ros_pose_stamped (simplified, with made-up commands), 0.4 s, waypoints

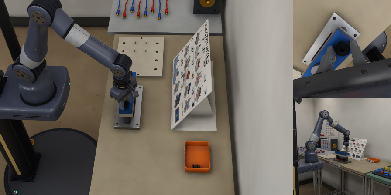R 471 -107 140, 0 -1 -100, -56 -83 1, 34. Base. Camera 698 -1220 1523, -8 64 -77, 100 8 -4
pose: {position: {x: 0.4706, y: -0.1067, z: 0.1399}, orientation: {x: 0.956, y: -0.292, z: 0.000, w: 0.003}}
gripper: {position: 0.0339}
base: {forward: 0.0000, left: 0.0000, turn_left: 0.000}

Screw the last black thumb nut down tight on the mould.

pose: {position: {x: 0.4711, y: -0.1066, z: 0.1403}, orientation: {x: 0.956, y: -0.292, z: 0.000, w: 0.003}}
gripper: {position: 0.0219}
